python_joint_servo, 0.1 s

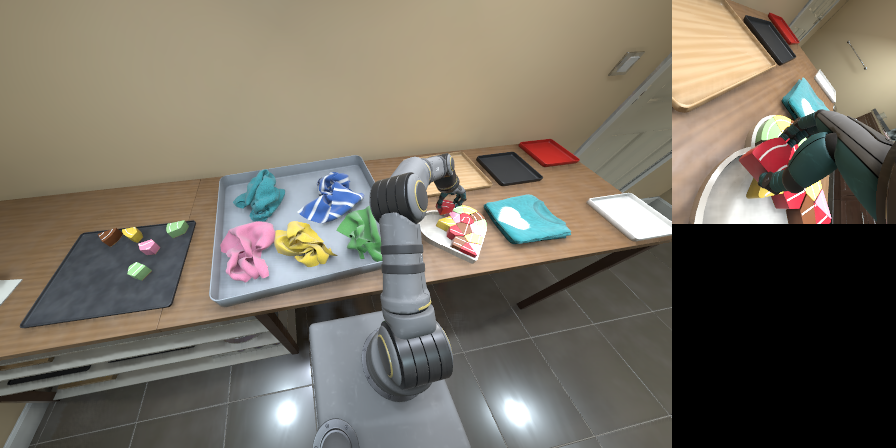R joints -2 51 -48 81 3 41 58, 485 -344 89, -4 -1 -100, 3 -100 1, 44, tips 13 11 105, 18 68 105, 4 67 105. Torso joints 563. Base. Head -10 52. Camera 14 145 678, 61 -11 -79, -17 -98 0
arm.servo_j([-0.032, 0.895, -0.841, 1.405, 0.058, 0.718, 1.020])
arm.gripper.move(0.044)
arm.move_thumb(0.013, 0.011, 0.105)
arm.move_index(0.018, 0.068, 0.105)
arm.move_middle(0.004, 0.067, 0.105)
torso.move(0.563)
base.move(0.000, 0.000, 0.000)
head.move(-0.175, 0.907)

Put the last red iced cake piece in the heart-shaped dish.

arm.servo_j([-0.026, 0.927, -0.834, 1.395, 0.063, 0.711, 1.036])
arm.gripper.move(0.030)
arm.move_thumb(0.013, 0.016, 0.105)
arm.move_index(0.018, 0.065, 0.105)
arm.move_middle(0.004, 0.066, 0.105)
